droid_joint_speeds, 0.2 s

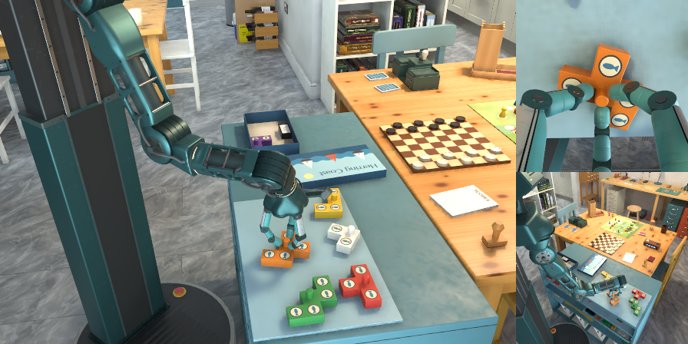R joints -8 16 80 40 -99 89, 454 122 45, 0 0 -100, 24 -97 0, 21, tips 0 -20 152, 16 9 151, -16 9 151. Torso joints 716. Base. Camera 972 -587 773, -55 65 -52, 78 62 -5

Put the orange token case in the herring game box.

[0.00, 0.00, 0.00, 0.00, 0.00, 0.00, 0.84, 0.000, 0.012, 0.001, -0.012, -0.010, -0.001, 0.011, -0.009, -0.001, 0.000, 0.000, 0.000, 0.00]
